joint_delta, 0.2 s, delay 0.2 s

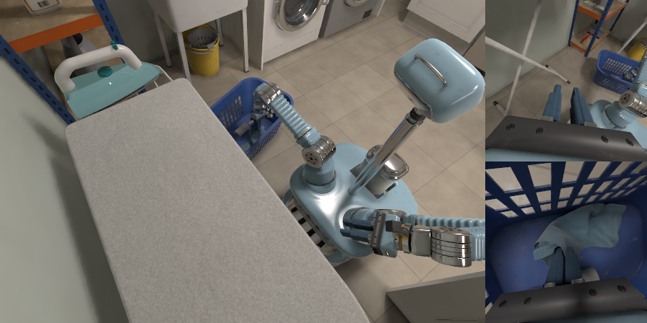R joints 77 47 -28 82 39 56 -47, 57 -681 108, 19 24 -95, 94 25 25, 6. L joints -39 -28 -11 109 7 61 143, 334 130 714, 44 -69 -58, -84 -53 0, 20. Torso joints 5. Camera 679 154 1424, -26 -44 -86, -84 54 -2

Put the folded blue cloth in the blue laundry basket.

R577601529389523518471501
